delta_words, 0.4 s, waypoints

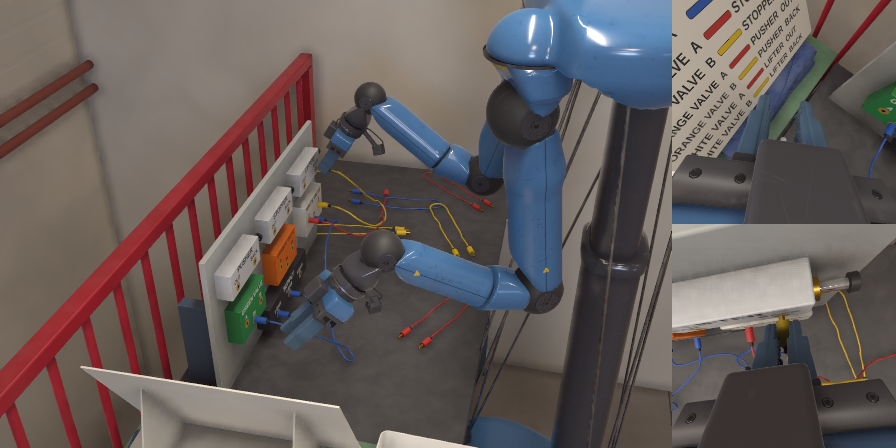R -53 885 1701, -51 85 14, 27 0 96, 12. L -104 884 1054, -72 67 -16, -21 0 98, 28. Base. Camera 1157, -2 53 85, 100 3 0

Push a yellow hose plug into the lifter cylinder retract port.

R left 13 away 4 tipaway 0 close 12 L left 1 down 1 away 1 tipaway 0 B500500500
